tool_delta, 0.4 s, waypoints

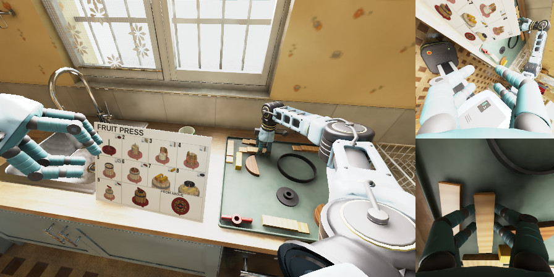R 263 561 583, 0 100 0, -14 0 -99, 25, tips 18 -21 130, 19 21 130, -19 21 130, -19 -20 130. L -219 211 207, 61 78 17, 66 -61 44, 34, tips 19 25 131, 19 -25 131, -19 -25 131, -19 25 131. Base. Head -34 40. Camera 1501, 0 64 77, 100 0 0

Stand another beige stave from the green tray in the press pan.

R420529365489486484485t500522490i500465481m500465482r500533482 L500500500500500500499t500500500i500501500m500500500r500500500
